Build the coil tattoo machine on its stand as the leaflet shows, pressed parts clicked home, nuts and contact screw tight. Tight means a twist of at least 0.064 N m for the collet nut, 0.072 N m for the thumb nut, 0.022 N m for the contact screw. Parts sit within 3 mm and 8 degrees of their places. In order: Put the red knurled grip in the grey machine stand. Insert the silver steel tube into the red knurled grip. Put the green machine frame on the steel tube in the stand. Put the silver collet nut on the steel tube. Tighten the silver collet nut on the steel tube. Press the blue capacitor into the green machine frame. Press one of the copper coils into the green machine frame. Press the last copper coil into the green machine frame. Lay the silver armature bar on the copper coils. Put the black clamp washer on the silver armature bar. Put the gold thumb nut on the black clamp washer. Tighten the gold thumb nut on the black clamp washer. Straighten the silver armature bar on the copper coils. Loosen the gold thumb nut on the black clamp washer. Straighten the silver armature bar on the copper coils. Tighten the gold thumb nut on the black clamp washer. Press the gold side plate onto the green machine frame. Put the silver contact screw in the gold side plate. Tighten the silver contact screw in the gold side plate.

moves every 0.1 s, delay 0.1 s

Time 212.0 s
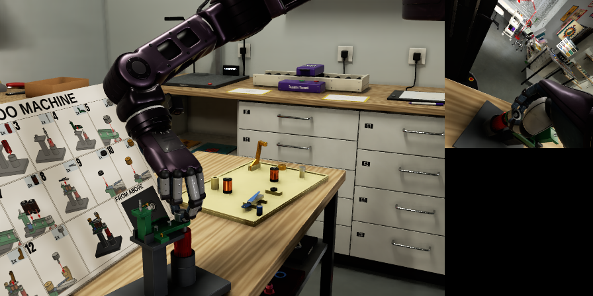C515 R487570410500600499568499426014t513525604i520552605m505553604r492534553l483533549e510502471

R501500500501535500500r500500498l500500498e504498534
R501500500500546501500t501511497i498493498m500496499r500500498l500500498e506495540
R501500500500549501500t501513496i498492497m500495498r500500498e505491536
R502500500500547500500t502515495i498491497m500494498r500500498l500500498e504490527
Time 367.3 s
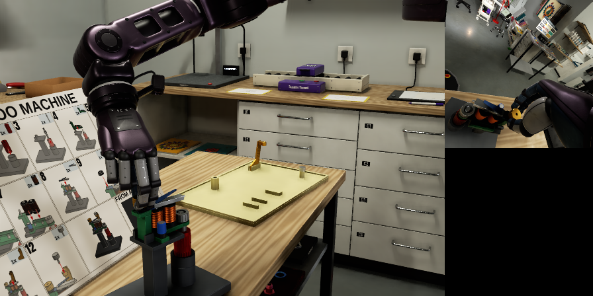C515 R475560398500600499546499411013t513526604i520551605m505552605r492534555l482533549e507496460

R501500499500523501500t501517494i499491497m500491496l501500498
R501499499501538501500t501514496i498492498m500492497r500500498
R501499500500543500500t501514495i498492497r500500498l500500498
R500499500499541500500t501517494i498491497m500491496r500500498l500500498e497484525
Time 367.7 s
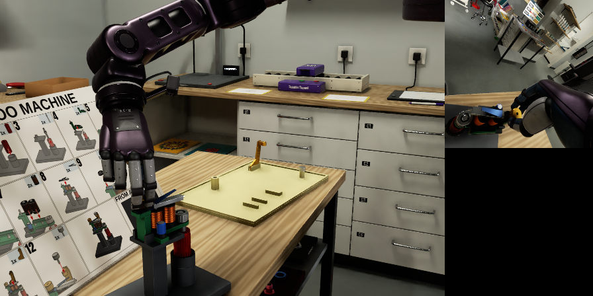C515 R475560397499600501512501401012t513527604i520551605m505552605r492534552l483533547e507495471

R501499500499539500500r500500498e497485517
R502500499500537500500t501518494m500490496r499500498l500500498e499492512
R502500499500538500500t501517494r499500498
R501500500500541500500
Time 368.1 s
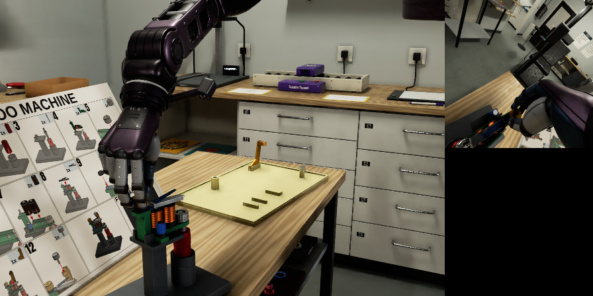C515 R475560397499600500460500408011t512527604i520550605m505552605r492533550l482533545e506492477

R501500500499546500500t502515495m500491496r500501499l500501499
R500500500500550501500t502514495i498492497r500501499
R500499500500548501500t502513496i498493498m500492497
R500499500500531501500r500501499l500501499
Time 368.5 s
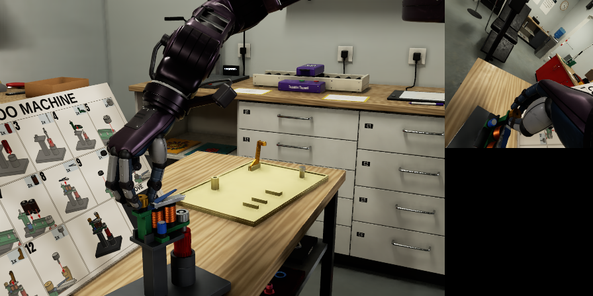C515 R475560397499600500413499450011t513527604i520551605m505552605r492534548l482534544e510502473

Rt501513496
R500500500501503500500t501512496m500493497r500501499
Rt501511497i499494498m500494498r500501499
Rt501510497m500495498
